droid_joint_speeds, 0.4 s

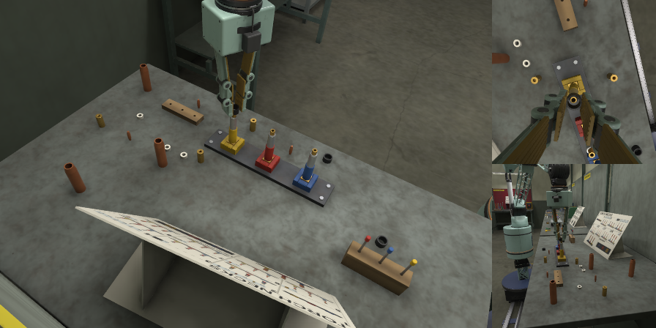R joints 82 48 66 0 66 49, 170 -951 163, 0 0 -100, -76 65 0, 23. Torso joints 50. Base. Camera 789 -774 699, -63 -14 -76, -28 96 6

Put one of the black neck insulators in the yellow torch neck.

[0.00, 0.01, 0.00, 0.00, -0.01, 0.00, 1.00, 0.000, 0.000, 0.000, 0.000]
